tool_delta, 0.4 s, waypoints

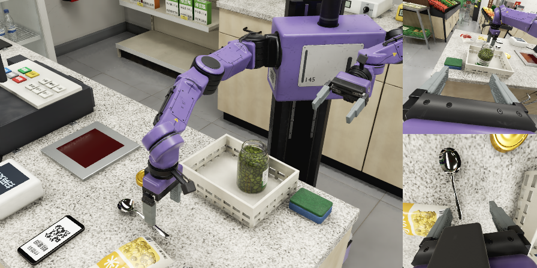R -101 769 803, -6 100 4, 58 0 82, 88. L 357 633 1041, -64 39 -66, -72 0 69, 94. Camera 815, 0 56 83, 100 1 0

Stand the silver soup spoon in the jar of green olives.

R496502536500500503500 L500500500500500500500
